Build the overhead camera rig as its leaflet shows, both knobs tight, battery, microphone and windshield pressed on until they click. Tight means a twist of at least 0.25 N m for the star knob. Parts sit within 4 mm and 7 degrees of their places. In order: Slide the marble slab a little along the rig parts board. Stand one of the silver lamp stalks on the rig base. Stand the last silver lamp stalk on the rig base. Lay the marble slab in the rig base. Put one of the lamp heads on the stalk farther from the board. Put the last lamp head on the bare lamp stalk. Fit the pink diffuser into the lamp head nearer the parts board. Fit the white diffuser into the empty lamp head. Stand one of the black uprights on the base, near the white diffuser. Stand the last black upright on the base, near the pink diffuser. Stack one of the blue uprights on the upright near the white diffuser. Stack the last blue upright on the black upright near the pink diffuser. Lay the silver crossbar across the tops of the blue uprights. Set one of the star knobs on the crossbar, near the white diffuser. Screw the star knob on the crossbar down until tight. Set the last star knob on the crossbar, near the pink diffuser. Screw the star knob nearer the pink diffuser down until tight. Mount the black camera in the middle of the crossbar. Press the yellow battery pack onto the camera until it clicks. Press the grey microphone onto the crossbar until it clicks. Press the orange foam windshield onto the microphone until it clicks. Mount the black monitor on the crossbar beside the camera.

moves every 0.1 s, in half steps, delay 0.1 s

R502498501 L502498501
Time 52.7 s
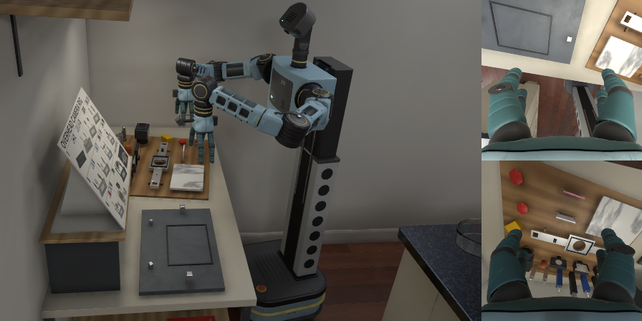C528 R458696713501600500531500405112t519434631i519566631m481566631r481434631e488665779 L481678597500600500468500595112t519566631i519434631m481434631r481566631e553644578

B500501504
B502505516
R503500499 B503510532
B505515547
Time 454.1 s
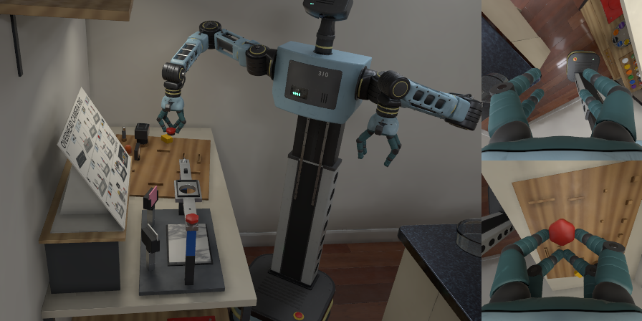C528 R451687659500600500400500508032t518476631i519525631m481508631r481497631e481609726 L611649550500600500412500548060t519538631i519462631m481463631r481538631e681618572

R520480429500456500500
R517482430498456499500
R517480430498456499500
R517480430498456499500
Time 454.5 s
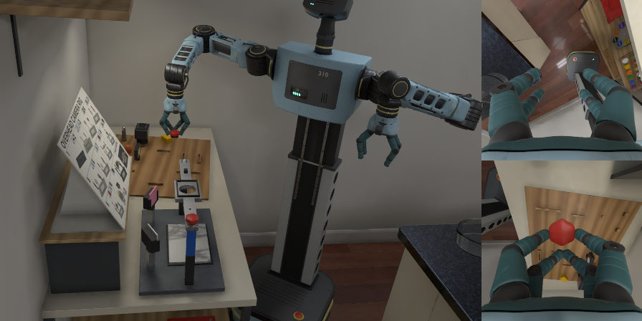C528 R454684647500600500402500482032t518476631i519525631m481508631r481497631e475612720 L611649550500600500412500548060t519538631i519462631m481463631r481538631e681618572

R519480431500454500500
R519482431499454502500
R516482432499456502500
R517480430498456499500
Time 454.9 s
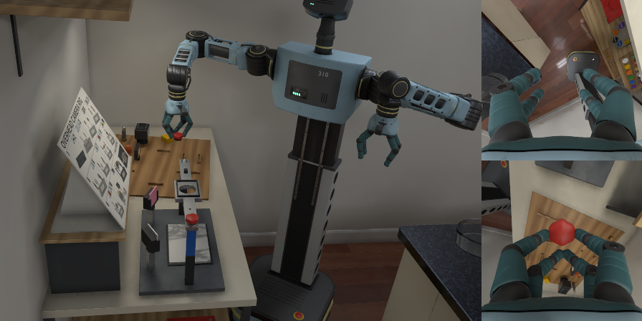C528 R456681635500600500410500457032t518476631i519525631m481508631r481497631e469616711 L611649550500600500412500548060t519538631i519462631m481463631r481538631e681618572

R517480430498456499500
R518480428500456500500
R517484430500456500500
R515488429500456500500
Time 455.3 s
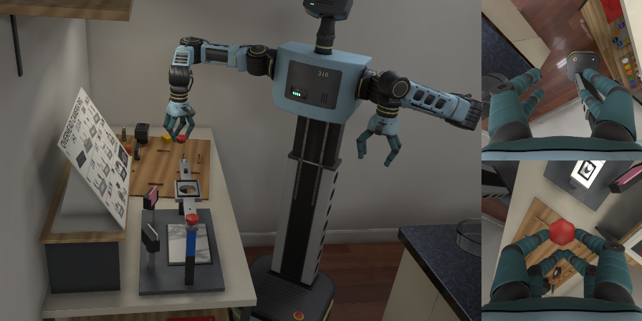C528 R459677622500600500424500435032t518476631i519525631m481508631r481497631e464620700 L611649550500600500412500548060t519538631i519462631m481463631r481538631e681618572

R512496434497458501500
R509504442499460502500
R508510448497462501500
R507514449500464500500t501508498i500487497m500487494r500512494
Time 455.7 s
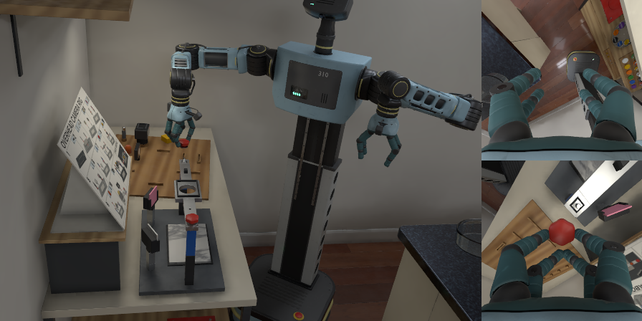C528 R461677611500600500442501418032t518476631i519524631m481508631r481497631e461624689 L611649550500600500412500548060t519538631i519462631m481463631r481538631e681618572

R505516453500466500500t501506499i500490498m500489496r500510495
R504516457499470502500t500507498i500489497m500488495r500511494e497506453
R502512468497476501500t500509498i500486496m500486494r500513493
R501508477497482501500t500510497i500484495m500484492r500516491
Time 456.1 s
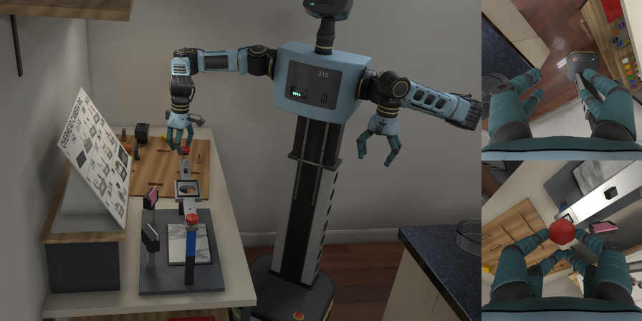C528 R462680603500600501459501409032t519476631i519524631m481508631r481497631e460626680 L611649550500600500412500548060t519538631i519462631m481463631r481538631e681618572

R500504488t500508498i500486496m500486493r500513493
Rt500506499i500490497m500489495r500510495
hold
hold
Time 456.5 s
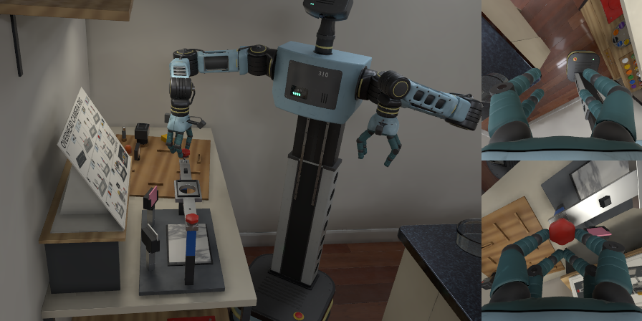C528 R462681600501600500465500406032t519477631i519524631m481508631r481497631e460626677 L612649550500600500412500548060t519538631i519462631m481463631r481538631e681618573

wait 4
R502498504
hold
hold
hold
R501502503
R501506503
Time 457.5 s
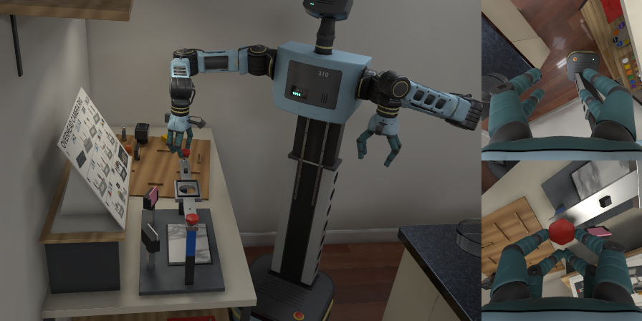C528 R462681601500600500465500406032t519476631i519524631m481508631r481497631e460626677 L612649550500600500412500548060t519538631i519462631m481463631r481538631e681618573

R499510504
R501510503
R502508504
R502508504
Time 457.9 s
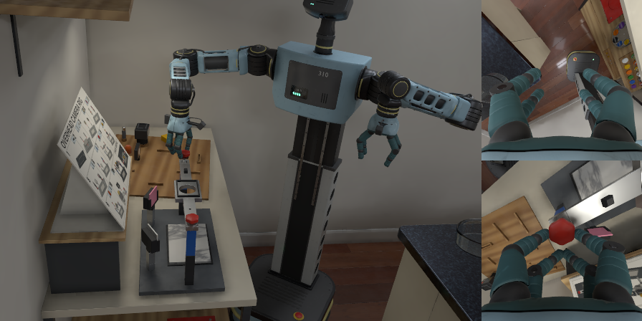C528 R462682601500600500465500406032t519476631i519524631m481508631r481497631e460627678 L612649550500600500412500548060t519538631i519462631m481463631r481538631e681618573

R502508504
R501508503
R502506501
R502506501
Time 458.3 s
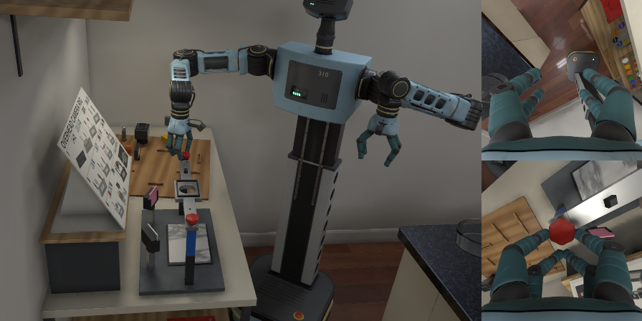C528 R462684601500600500465500406032t519476631i519524631m481508631r481497631e460627678 L612649550500600500412500548060t519538631i519462631m481463631r481538631e681618573

R502506501
R501506503
R501504503
hold
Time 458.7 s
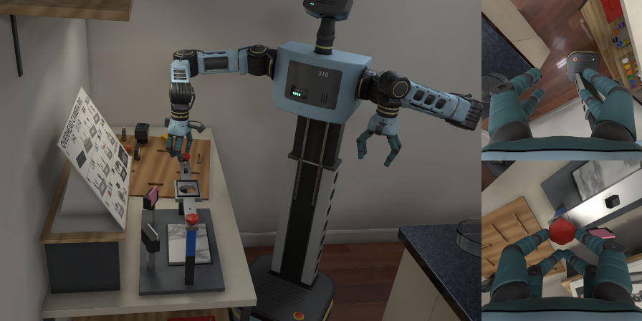C528 R462685601500600500465500406032t519476631i519524631m481508631r481497631e461627678 L611649550500600500412500548060t519538631i519462631m481463631r481538631e681618573

hold
R502500504499512502500
R504500505499524502500i501490498
R505500508500538500500i501490498
R506500509500546500500i501490498
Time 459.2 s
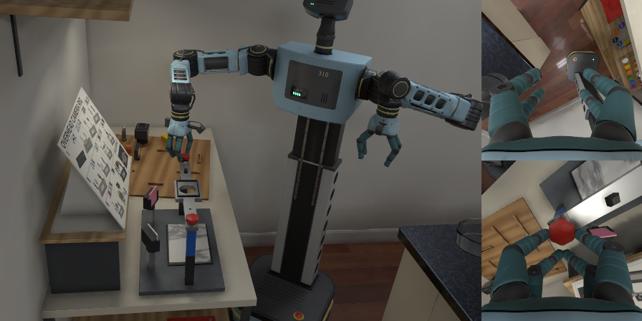C528 R462685601500600500460500408032t519476631i519524631m481508631r481497631e461627678 L612649550500600500412500548060t519538631i519462631m481463631r481538631e681618573

R506500509500550500500t500507498i501489497m500488495r500511494
R506500509500550500500i501490497m500489495r500510495
R506500509500550500500i501490497
R507500507500550500500t500506498i501490497
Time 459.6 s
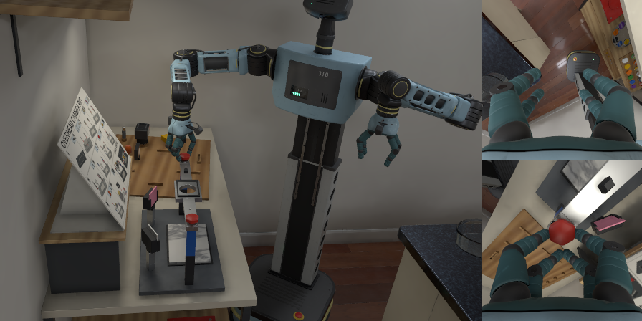C528 R463685602500600500436500423032t518477631i519524631m481508631r481497631e461628679 L612649550500600500412500548060t519538631i519462631m481463631r481538631e681618572

R507500507500550500500i501490497
R508500505500550500500i501490498
R510500507500550500500i502490498
R510500507500550500500i502490498
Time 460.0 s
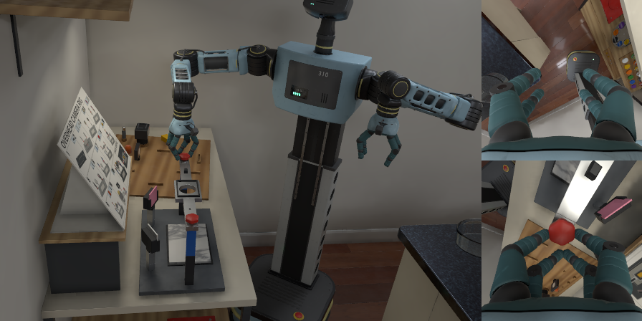C528 R464685604500600500417500445032t518476631i519524630m481508631r481497631e461628680 L612649550500600500412500548060t519538631i519462631m481463631r481538631e681618572

R510500507500550500500i502490498
R509500504500550500500i502490498
R509500504500550500500i502490498
R511498502500550500500i502490497
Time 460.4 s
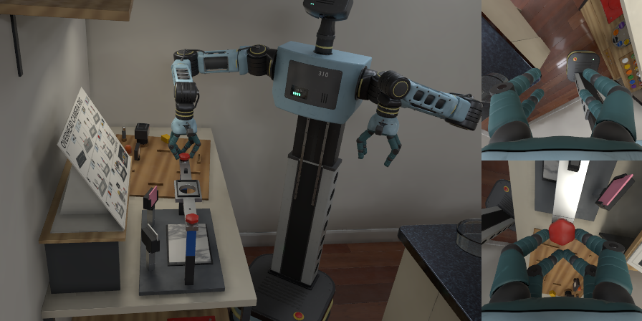C528 R466685604500600500404500471032t518477630i519524631m481508631r481497631e461628681 L612649550500600500412500548060t519538631i519462631m481463631r481538631e681618572

R511500502500550500500i502490497
R511500502500550500500i502490497
R511500502500550500500i502490498
R509498501500550500500i502490498
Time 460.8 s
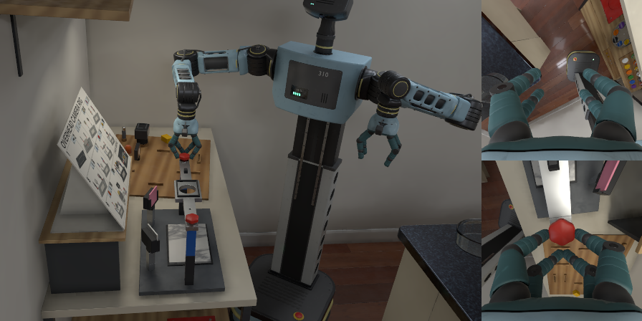C528 R467685605500600500400500500032t518476630i519524631m481508631r481497631e461628681 L612649550500600500412500548060t519538631i519462631m481463631r481538631e681618572

R510500499500550500500i502490498
R510500499500550500500i502490497
R510500499500550500500i502490497
R510498499500550500500i502490497e498496492
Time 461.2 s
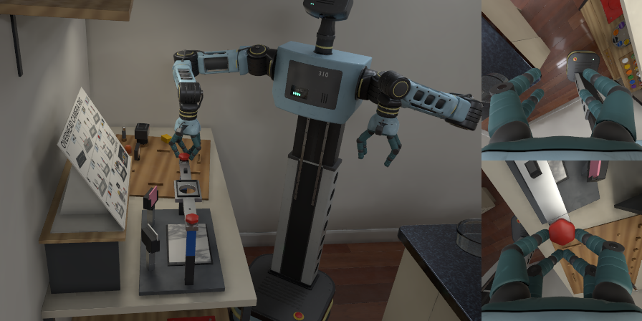C528 R468685604499600500403499526032t518477630i519524631m481508631r481497631e461629681 L612649550500600500412500548060t519538631i519462631m481463631r481538631e681618572

R509498497500550500500i502490498
R509498497500550500500i502490498
R508500495500550500500i502490498
R508500495500550500500i502490497
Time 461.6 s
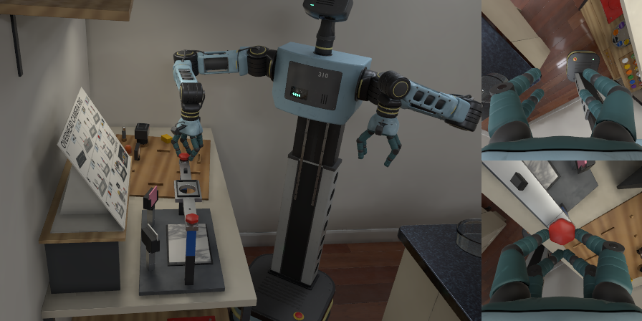C528 R470685604499600500415499553032t518477630i519524631m481508631r481497631e461628680 L612649550500600500412500548060t519538631i519462631m481463631r481538631e681618572

R508500495500550500500i502490497
R506500494500550500500i502490497
R506500494500548500500i502490497
R504500493499548502500i502490497
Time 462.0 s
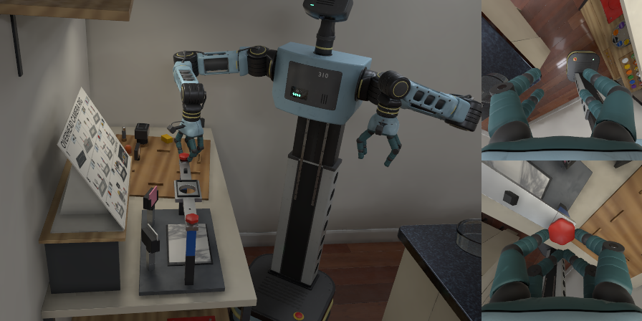C528 R471685603499600500437499578031t518476630i519524631m481508631r481497631e461629678 L612649550500600500412500548060t519538631i519462631m481463631r481538631e681618572

R504500493499550502500i502490497
R503498495500550500500i502490497
R503498495500550500500i502490498
R503500495500550500500i502490498
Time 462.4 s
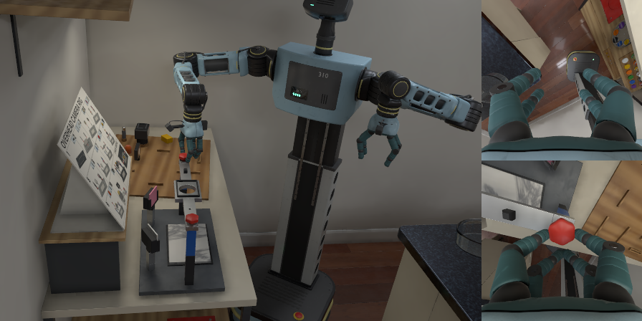C528 R472685601499600500459499591031t518476630i519524631m481508631r481497631e461630677 L612649550500600500412500548060t519538631i519462631m481463631r481538631e681618572

R502500494500550500500i502490498
R502500494500550500500i502490497
R502500494500550500500i502490497
R500500493499550502500i502490497
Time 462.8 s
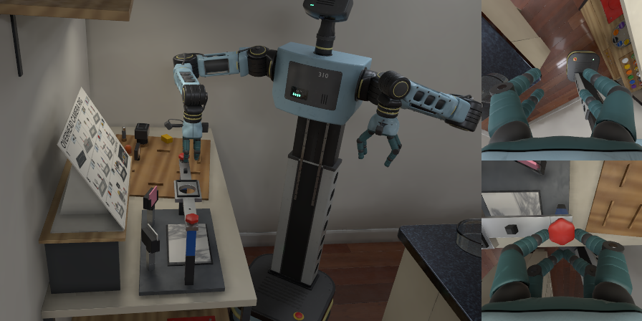C528 R473685600499600501487499599031t518476630i519524631m481508631r481497631e461630675 L612649550500600500412500548060t519538631i519462631m481463631r481538631e681618572

R499500494499550502500i502491498
R499498494499550502500i502491498
R497498493498550499500i502491498
R497498493498550499500t500508498i502489497r500512494
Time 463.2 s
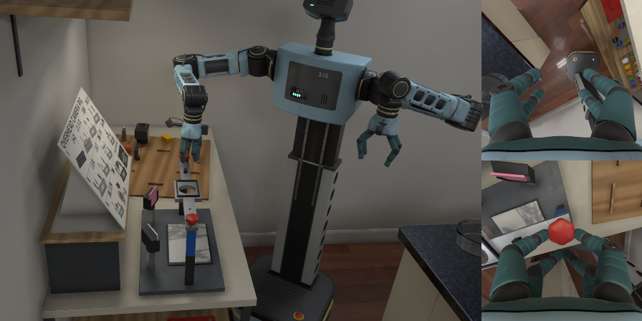C528 R473685598499600501520499598031t518476631i519524631m481508631r481497631e461631674 L612649550500600500412500548060t519538631i519462631m481463631r481538631e681618572

R497500493500550500500t500507499i502491497r500510495
R496500495500550500500i502490497
R496500495500550500500i502491498
R493500496500550500500i502491498
